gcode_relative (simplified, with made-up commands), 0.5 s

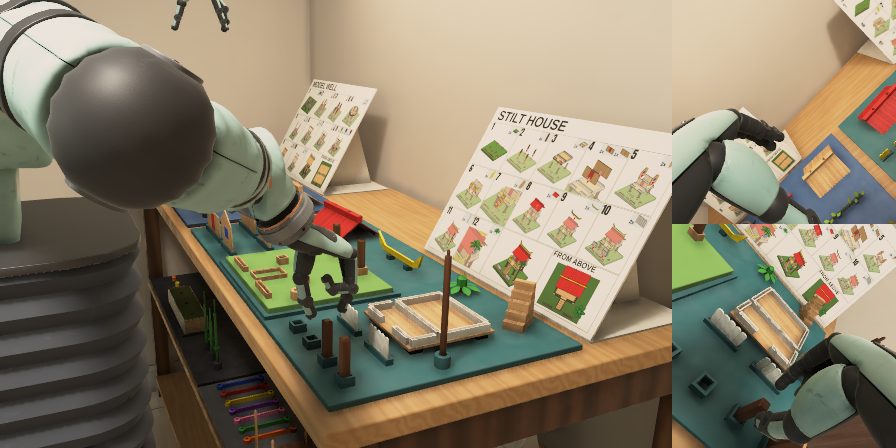R 353 -268 84, 1 0 -100, 100 0 1, 15, tips 13 20 105, 13 59 105, 5 37 62. L 375 416 410, 0 0 -100, -100 0 0, 81, tips 13 10 103, 18 -89 104, 3 -90 105. Base. Camera 77 -902 388, 40 87 -28, 91 -41 0

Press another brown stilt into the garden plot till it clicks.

T1 G91 G1 X-0.4 Y-0.8 Z-19.6 A0.0 B0.1 C0.1 S15.5
T2 G91 G1 X0.1 Y-0.1 Z0.0
